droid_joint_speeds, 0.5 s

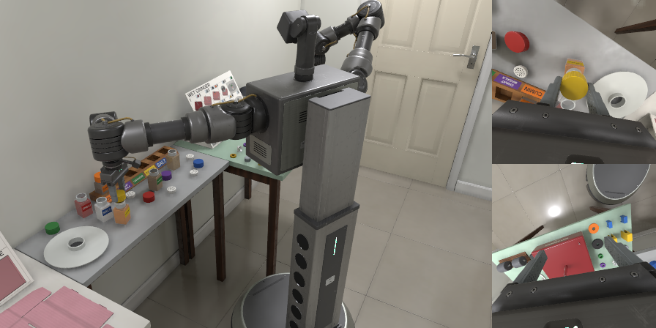R joints -36 130 32 137 -60 14 145, 371 -369 262, 0 0 -100, -31 95 0, 110. L joints 93 80 -104 103 -79 -2 152, 385 566 123, 0 0 -100, -64 77 0, 46. Torso joints 754. Base. Camera -904 927 996, 70 -51 -51, -59 -81 0

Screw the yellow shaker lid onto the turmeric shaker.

[-0.01, 0.01, 0.00, -0.01, 0.00, 0.00, 0.00, 0.00, -0.14, -0.04, -0.04, -0.08, 0.17, -0.04, -0.04, 0.70, 0.000, 0.000, 0.000, 0.000]
